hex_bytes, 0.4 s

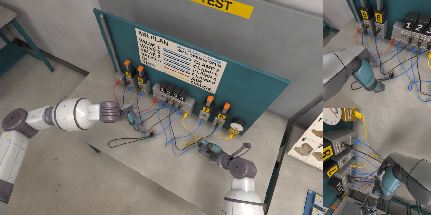R 151 974 327, -76 3 65, 2 100 -1, 8, tips 24 38 133, 26 78 135, 9 54 93. L -166 992 439, 39 88 -25, 29 -38 -88, 53, tips 22 -8 153, 21 -108 154, 8 -54 93. Base. Camera 1949, -3 88 47, 100 3 0

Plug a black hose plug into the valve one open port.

800800800800800800EF28008008008008008008008008006B48118207FF748B158E4800800800800800800800800800800800800
